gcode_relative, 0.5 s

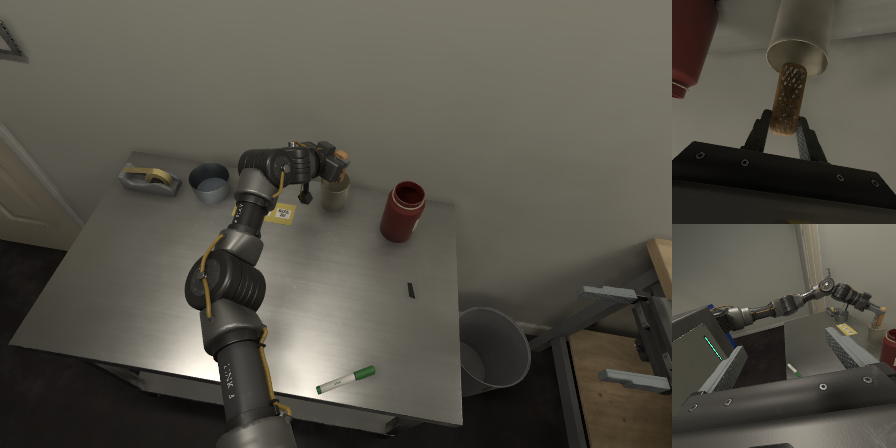R 386 -107 386, 0 100 -7, 100 0 -4, 110. L 830 311 179, 73 -40 -56, 48 88 0, 35. Camera 159 269 876, 56 2 -83, 15 -99 8

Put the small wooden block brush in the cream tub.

T2 G91 G1 X-0.4 Y0.6 Z-60.1 A0.0 B0.0 C0.0 S25.5
